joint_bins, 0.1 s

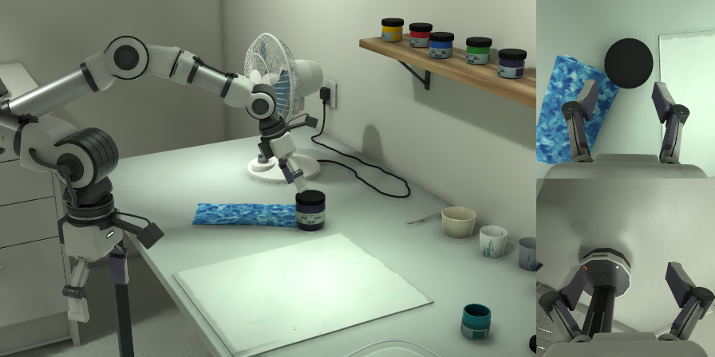R joints 133 0 56 0 -77 0, 681 -247 238, 0 0 -100, 0 -100 0, 96. L joints 124 28 56 -19 -44 23, 722 550 114, 34 13 -93, 60 -79 11, 69. Torso joints 513. Camera 1233 -1062 806, -32 87 -37, 94 33 -2

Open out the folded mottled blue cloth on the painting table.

128 128 128 128 128 128 255 133 130 138 122 136 155 145 128
